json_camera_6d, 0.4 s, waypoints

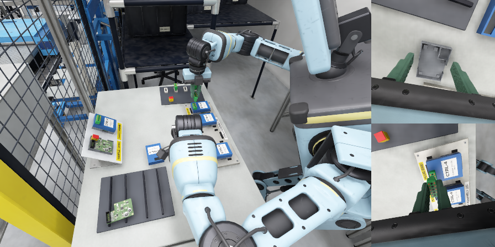R 43 -131 863, -3 71 70, 98 -12 16, 14. L 1 159 680, -3 72 70, -26 -68 69, 73. Base. Camera 624, 3 -71 -70
{"right": {"position": [0.043, -0.131, 0.863], "rotation": [-0.198, -0.695, 0.691, 0.980, -0.119, 0.161], "gripper": 0.014}, "left": {"position": [0.001, 0.159, 0.680], "rotation": [-0.965, 0.161, -0.208, -0.261, -0.680, 0.685], "gripper": 0.073}, "base": [0.000, 0.000, 0.000]}

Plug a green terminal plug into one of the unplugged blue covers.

{"right": {"position": [0.063, -0.064, 0.810], "rotation": [-0.173, -0.701, 0.692, 0.984, -0.099, 0.146], "gripper": 0.008}, "left": {"position": [0.001, 0.159, 0.680], "rotation": [-0.964, 0.160, -0.211, -0.262, -0.680, 0.684], "gripper": 0.073}, "base": [0.000, 0.000, 0.000]}
